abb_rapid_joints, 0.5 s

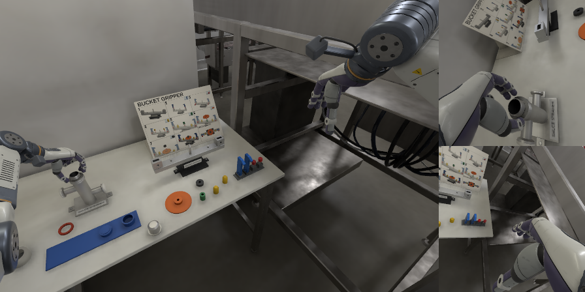R joints 89 46 -59 103 -114 98 -131, 581 -212 1289, 0 0 -100, 100 0 0, 96, tips 15 -12 123, 21 106 124, 4 106 125, -13 107 122, -28 104 102. L joints 49 39 7 41 50 -77 -57, 633 570 987, 0 0 -100, -92 39 0, 44, tips 15 -17 125, 24 -76 126, 6 -77 126, -9 -40 65, -21 -39 59. Torso joints 815. Base. Camera 136 5 1538, 78 5 -62, 6 -100 0
T_ROB_R: MoveAbsJ [89.4,45.5,-59.0,103.5,-114.3,97.7,-130.8], vmax, fine, tool0;
T_ROB_R: g_MoveTo 96.0;
T_ROB_R: Set_thumb [14.9,-12.0,123.1];
T_ROB_R: Set_index [21.1,105.6,124.2];
T_ROB_R: Set_middle [3.9,106.3,125.3];
T_ROB_R: Set_ring [-12.5,106.7,121.6];
T_ROB_R: Set_little [-28.1,104.4,102.2];
T_ROB_L: MoveAbsJ [48.7,39.4,7.0,40.8,49.7,-76.9,-57.4], vmax, fine, tool0;
T_ROB_L: g_MoveTo 44.2;
T_ROB_L: Set_thumb [15.4,-17.1,124.7];
T_ROB_L: Set_index [24.2,-76.1,125.7];
T_ROB_L: Set_middle [6.1,-76.6,125.5];
T_ROB_L: Set_ring [-9.5,-39.7,64.8];
T_ROB_L: Set_little [-21.4,-39.3,59.0];
Set_torso [814.5];
Set_base [0.0,0.0,0.0];

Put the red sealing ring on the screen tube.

T_ROB_L: MoveAbsJ [48.0,41.1,7.6,47.3,50.1,-81.9,-53.5], vmax, fine, tool0;
T_ROB_L: g_MoveTo 44.4;
T_ROB_L: Set_thumb [15.5,-16.5,124.6];
T_ROB_L: Set_index [24.1,-76.2,125.7];
T_ROB_L: Set_middle [6.0,-76.2,125.9];
T_ROB_L: Set_ring [-9.5,-39.5,65.7];
T_ROB_L: Set_little [-21.1,-39.2,59.9];
Set_base [-0.2,-0.1,0.0];
